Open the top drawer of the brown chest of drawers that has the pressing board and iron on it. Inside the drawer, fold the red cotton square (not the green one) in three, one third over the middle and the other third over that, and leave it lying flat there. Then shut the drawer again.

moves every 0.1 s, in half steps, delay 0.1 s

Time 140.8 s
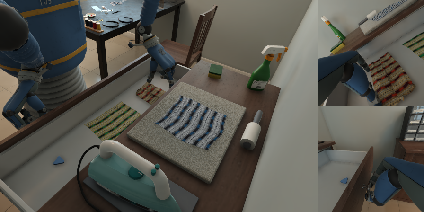C541 R383675397542585468440499420007t526545698i533584699m511572601r481569590e403555378 L513674498500600500416500554083t526501701i526354700m511430619r482435606e501502537

L485494507i500511500e501502497
L484494507500502500500i500511500e501504497
L484494507500502500500i500511500
L484496507i500511500
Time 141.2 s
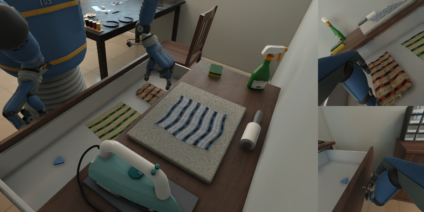C541 R383675397542585468440499420007t526545698i533584699m511572601r481569590e403555378 L512673498500600500416501555089t526514697i526367700m511430619r482435606e501502538

L484496507499502498500i500512500
L485496507i500512500
L484494507499504498500t500490502i500504499m500500499r500500499
L484494507t500494501i500503500m500500501r500500501
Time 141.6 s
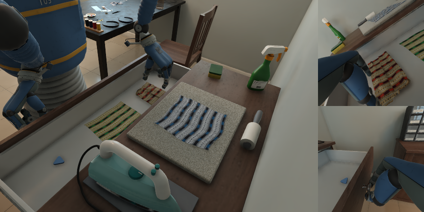C541 R383675397542585468440499420007t526545698i533584699m511572601r481569590e403555378 L509673499501600499417501556082t526514697i527382700m511430619r482435606e501502538

L484494507t500487500i500503500m500500501r500500501
L485494507500502500500t500490499i500503500r500500501
L485496507500502500500t500490500
L486496508t500489500
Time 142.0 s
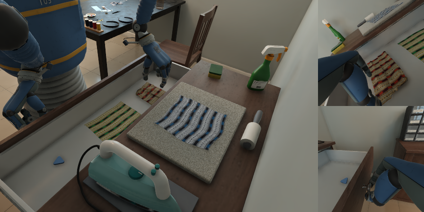C541 R383675397542585468440499420007t526545698i533584699m511572601r481569590e403555378 L507673500501600499418502557066t526499698i527384700m511430620r482435607e502503539

L484496509500502500500t500487500
L484494509500502500500t500489500
L484494507t500488500
L484494507500502500500t500487500
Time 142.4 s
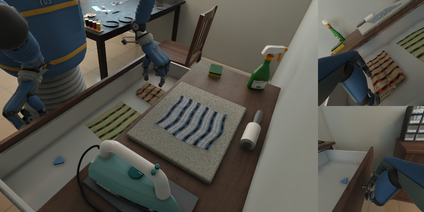C541 R383675397542585468440499420007t526545698i533584699m511572601r481569590e403555378 L505672502501600499418502558052t526485698i527385700m511430620r482435607e502503539

L485494507500502500500t500487500
L484496507500504500500t500488500
L484496507t500497500i500504500m500500499r500500499
L484496507t501493499i501509499m500500496r500500496
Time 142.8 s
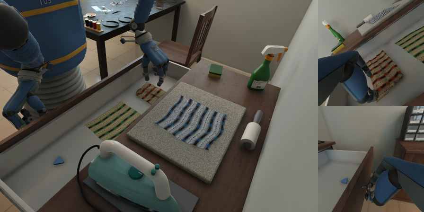C541 R383675397542585468440499420007t526545698i533584699m511572601r481569590e403555378 L503672502502600499419502559037t526470698i527385700m511430620r482435607e502503540

L484494507500502500500t500496500i500501500m499500500r500500499
L485494507i499497500m500500502r500500501
hold
L493496503m500500501
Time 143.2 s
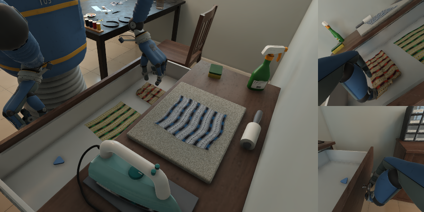C541 R383675397542585468440499420007t526545698i533584699m511572601r481569590e403555378 L501672504502600499420502560032t526466698i527387699m511430620r482435606e502503540

hold
hold
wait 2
L498508501
L498520501
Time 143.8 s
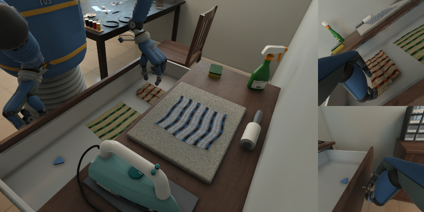C541 R383675397542585468440499420007t526545698i533584699m511572601r481569590e403555378 L501672504502600499420502560032t526466698i527385699m511430620r482435606e502503540

L498528501
L500530500
L498528501
L498524501
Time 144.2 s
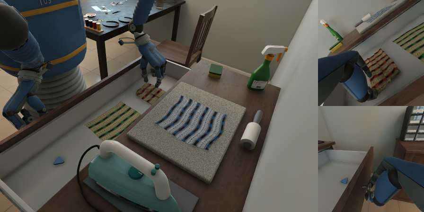C541 R383675397542585468440499420007t526545698i533584699m511572601r481569590e403555378 L501676504501600499420502560032t526466698i527385699m511430620r482435607e503507540

L498516501
hold
L498508501499500498500
Lt501497500i500501500
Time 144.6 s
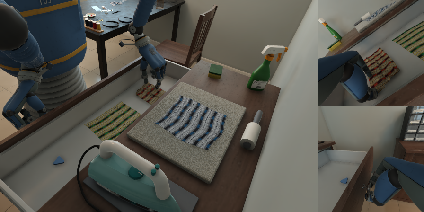C541 R383675397542585468440499420007t526545698i533584699m511572601r481569590e403555378 L501678504501600499420501560032t526466698i527385699m511430620r482435607e503509539

Lt501491499i501507499m500500496r500500497
L501506502t502485498i502512498m500501495r500500495
Lt502483497i502513498m500501495
Lt502484497i501510498m500500495r500500495
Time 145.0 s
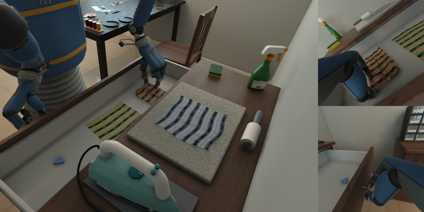C541 R383675397542585468440499420007t526545698i533584699m511572601r481569590e403555378 L501678504500600500420500560021t526459697i528394698m511431616r482435603e503509539

L502504499t501489498i500507499m500500495r500500495
Lm500500495
L500502500t500495500i500504500m500500495r500499496
L502502499t500495500i500504500m500500495r500499496
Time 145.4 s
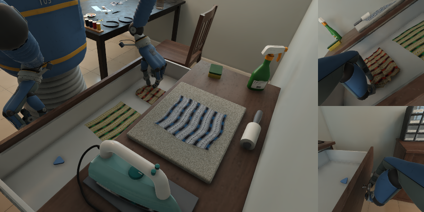C541 R383675397542585468440499420007t526545698i533584699m511572601r481569590e403555378 L501678504501600499420501560005t527448695i529402697m511431609r482435597e503510539

Lt501494499i501504499m500500495r500499496
Rt505529492i504471486 L504502498t501493499i501504499m500499496r500499496
Li500503500m500499497
L501502497t500496500i500502500m500498498r500498498
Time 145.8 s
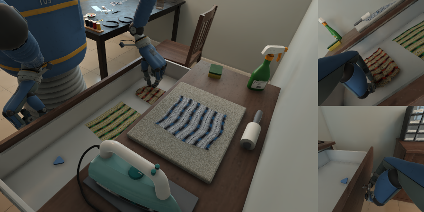C541 R383675396542585468440499420007t526545698i531583698m511572601r481569590e403555378 L502678503501600499420501560000t527443695i530407696m511430603r482433592e503510539

L501502497t500496500i500503500m500498498r500498498
Lt500495499i500504499
L504502498
Lt500495499i500504500
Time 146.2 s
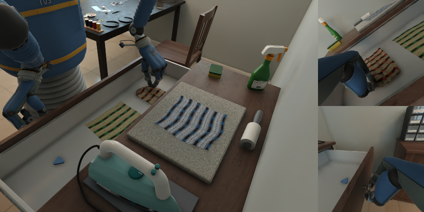C541 R383675396542585468440499420007t526545698i531583698m511572601r481569590e403555378 L502679503501600499420502560000t527439695i530411696m511428601r482431590e503510539

L504500498
Li500503500
L502500499t500496499i500503499
L502498499t500495499i500503499
L504498498
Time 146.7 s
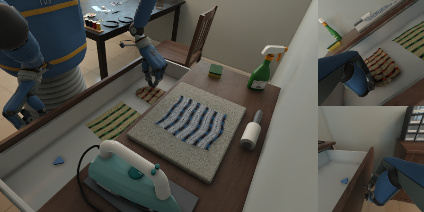C541 R383675396542585468440499420007t526545698i531583698m511572601r481569590e403555378 L502679503501600499420502560000t527437694i531413697m511428601r482431590e503510539

hold
L503498497i501504499
hold
L501496497t501495499
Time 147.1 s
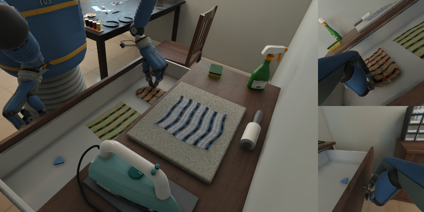C541 R383675396542585468440499420007t526545698i531583698m511572601r481569590e403555378 L503678502501600499420502560000t527436695i531413697m511428601r482431590e503510539

hold
Li500504499
L500494500i500505499
Lt500494499
Li501506498
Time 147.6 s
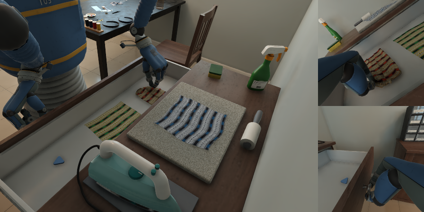C541 R383675396542585468440499420007t526545698i531583698m511572601r481569590e403555378 L503678502502600499420502560000t527436695i531413697m511428601r482431590e503509539

L498494501
L498494501t501493498i501507498
Rt504529492 L498492501
L498492501
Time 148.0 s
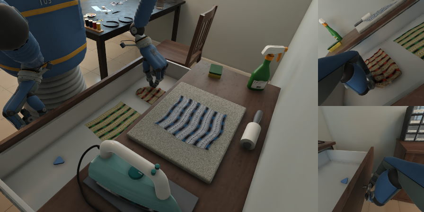C541 R383675396542585468440499420007t526545698i531583698m511572601r481569590e403555378 L503678502502600499420502560000t527435696i531413698m511428601r482431590e503509539

L498490501t501493498i501508498
L498488501
L497484499
L494478496t501492498i502508497
